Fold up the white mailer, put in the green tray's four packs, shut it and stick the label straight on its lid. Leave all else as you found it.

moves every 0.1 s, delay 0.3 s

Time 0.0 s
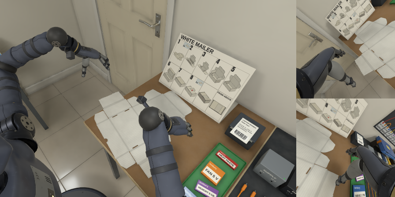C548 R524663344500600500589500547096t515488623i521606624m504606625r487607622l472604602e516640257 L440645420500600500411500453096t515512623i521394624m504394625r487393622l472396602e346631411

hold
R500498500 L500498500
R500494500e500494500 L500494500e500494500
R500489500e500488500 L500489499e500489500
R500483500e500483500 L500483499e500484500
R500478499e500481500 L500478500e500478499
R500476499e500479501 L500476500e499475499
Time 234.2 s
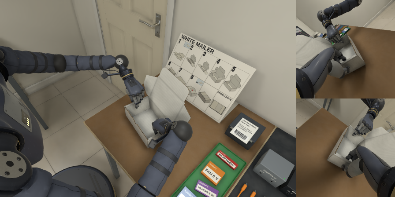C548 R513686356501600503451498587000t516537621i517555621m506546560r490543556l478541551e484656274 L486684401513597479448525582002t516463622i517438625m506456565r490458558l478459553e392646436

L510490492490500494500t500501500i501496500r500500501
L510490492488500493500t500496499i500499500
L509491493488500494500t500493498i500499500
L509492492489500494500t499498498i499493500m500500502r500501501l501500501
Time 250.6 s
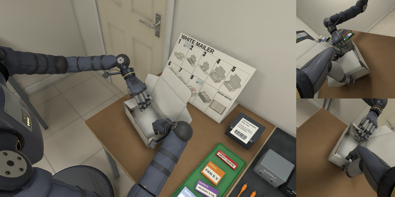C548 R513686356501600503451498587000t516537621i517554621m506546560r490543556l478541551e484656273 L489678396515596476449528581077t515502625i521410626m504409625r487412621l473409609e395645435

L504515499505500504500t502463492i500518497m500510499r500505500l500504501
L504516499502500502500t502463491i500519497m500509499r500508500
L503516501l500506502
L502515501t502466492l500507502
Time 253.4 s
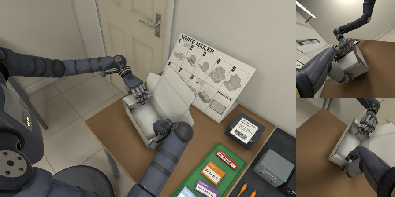C548 R514687355501600503452498588000t516536622i517553620m506545560r490543556l478541551e484656273 L487675399529584453456555571056t515494624i521421625m504424624r488419622l473417609e389651432

Lt503464492i500512498m500505500r500505500
L507505494498500500500t502470494i500506499m500501500r500503500l500502500
Lt502477497i500502500m500498501r500502500l500501500
Lt501483499i500498501m500497501r500501500
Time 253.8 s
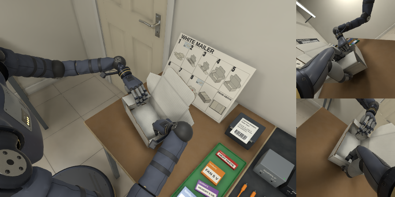C548 R513687356501600503452498588000t516535622i517552620m506545560r490543556l478541551e484656273 L487677399529584454455554571046t515489624i521426625m504430624r488423621l473417609e389652431

Lt501486499i500497501m500497501
Lt501489499i500498500r500501500
Lt501486499i500501500r500501500
Lt502479498i500505499m500503499
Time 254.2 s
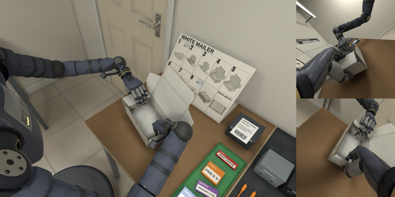C548 R514687356501600503452498588000t516535622i517552620m506546560r490543556l478541551e484656273 L487678399529584454456555571052t515491624i521423625m504427625r488422621l473417609e389652431

Lt502470496i500509499m501505498r500502500l500502500
Lt502469495m501505498r500503500
Lt501483499i500504500m500502500r500502500l500501500
L505504496500500500500t500499500i500499500m499499501r500500499l500500501
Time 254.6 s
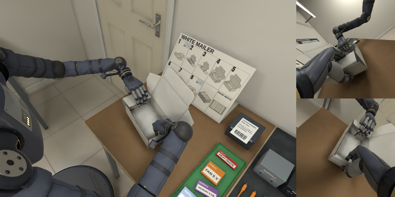C548 R514687356501600503452498588000t516535622i517552620m506546560r490543556l478541551e484656273 L488678399529584453456555571051t515492624i521424625m504428625r488421622l473417609e389652431

L506505495t500502500i500498500m499497501r500499500l500499500
R499521499 L507506494497500499500t500502500i500496500m500496500r500497500l500497500
R498521500 L506506496494500498500t500499500i500499500m500498500r500499500l500499500
L503504501492500496500t500499500i500498500m500498500r500498500l500499500e499506495
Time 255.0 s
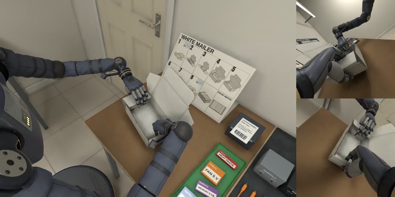C548 R514687356501600503452498588000t516535622i517552620m506546560r490543556l478541551e484656273 L488678398529584454456554571055t515495624i521423625m503427625r488421621l473416609e389653431

R497521501 L499502507489500494500t501505500i500489500m500486500r500490500l500493499
R497520502 L494500515487500492500t501514500i500479500m500479501r500483500l499486495
R496520502 L490497522486500492500t501505500i500489500m500488500r500489500l500494498
L487494526486500492500t500506500i500492500m500489500r500490500l500494497
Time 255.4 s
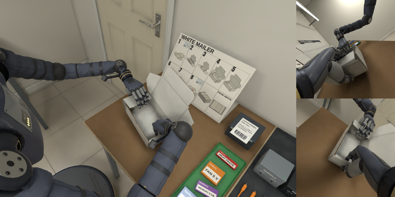C548 R513687356501600503452498588000t516535622i517552620m506546560r490543556l478541551e484657274 L488678398534577446459564565064t515498624i521417625m503421625r488417622l473412609e389655429

R497520501 L487495525487500492500t500495500i500502500m501498499r499500500l500499500
L489499521489500494500t500498500i500501500m501499499r500501500
L493504517492500496500t500488502i499507501m500506500r500508500l500505502
L497508512t500496500i500504500m500506500r500505500
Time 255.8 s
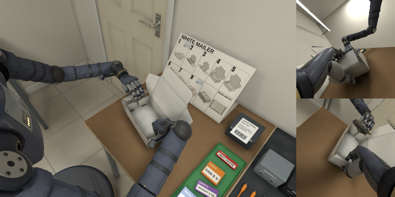C548 R513687356501600502452499588000t516533622i517551620m506546560r490543556l478541551e484657274 L483675406542562433467579552088t515507624i521403626m503405626r488403622l473405607e386657427

L499511509t500491499i500510499m500512500r500505500l500509502
L500511506i500508499m500512500r500497500l500512501
L500510504t500492499i500505500m500512500l499513500
Lt500496500i500503500m500501500r500500499l499503500
